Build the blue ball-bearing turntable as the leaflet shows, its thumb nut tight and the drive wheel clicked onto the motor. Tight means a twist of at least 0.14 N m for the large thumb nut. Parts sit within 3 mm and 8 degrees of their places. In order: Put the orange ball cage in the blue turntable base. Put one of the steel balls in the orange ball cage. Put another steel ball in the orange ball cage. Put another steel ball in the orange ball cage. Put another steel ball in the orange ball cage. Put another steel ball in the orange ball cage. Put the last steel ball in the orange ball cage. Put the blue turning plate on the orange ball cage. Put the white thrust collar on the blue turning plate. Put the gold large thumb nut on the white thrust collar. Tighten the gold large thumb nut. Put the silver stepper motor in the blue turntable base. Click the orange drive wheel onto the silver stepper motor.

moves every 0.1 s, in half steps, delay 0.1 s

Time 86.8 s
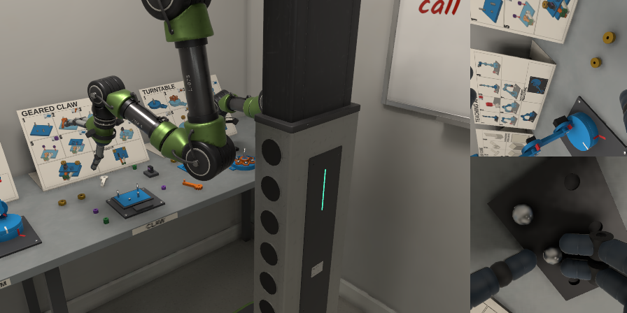C524 R479675672500600500521500402016t500483629i512516631m488515631e531600586 L380620545433556548545583467126t500575645i512426647m488426647e479603481

Rt500505500i500495500m500494500
Rt500505500i500499500m500495500
Rt500501500i500499500m500499500
R500500500t500502498i500497498m500499498
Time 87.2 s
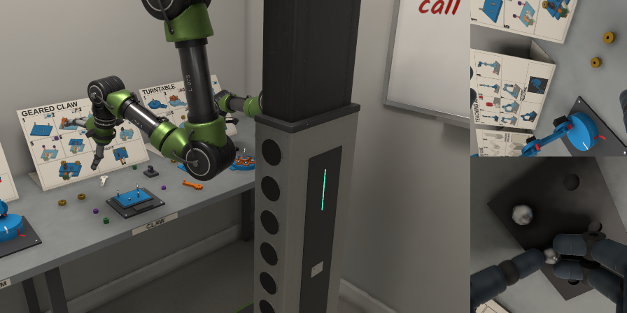C524 R479675672500600500521500402006t500488630i512512631m488510631e531600586 L380620545433556548545583467126t500575645i512426647m488426647e479603481

Rm500498498
Rm500498498
Rt500502499m500498499
Ri500497499
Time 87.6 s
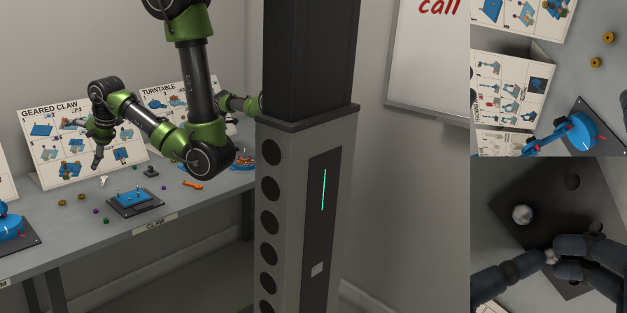C524 R479675672500600500521500402006t500488629i512512631m488510630e531600586 L380620545433556548545583467126t500575645i512426647m488426647e479603481

hold
hold
R502488499
R504476499
R506462498
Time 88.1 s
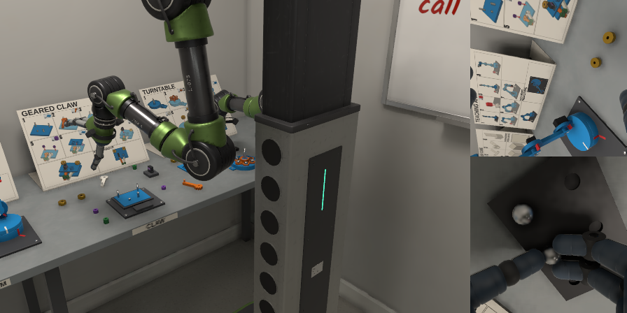C524 R479674672500600500521500402006t500488629i512512631m488509630e531600586 L380620545433556548545583467126t500575645i512426647m488426647e479603481

R509452497
R520448486501502502500
R537452473500504504500
R553466463500504506500t500503499i500497499
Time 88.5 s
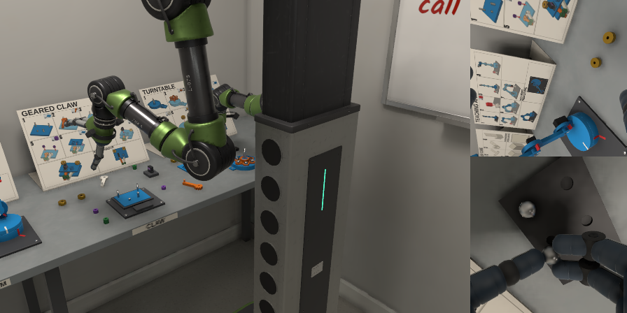C524 R480667672500600500521500402006t500488629i512512631m488509630e533601584 L380620545433556548545583467126t500575645i512426647m488426647e479603481

R563480457501506508500
R567490456501506508500
R569494455501506508500t500503498i500496498
R568494453499506509500
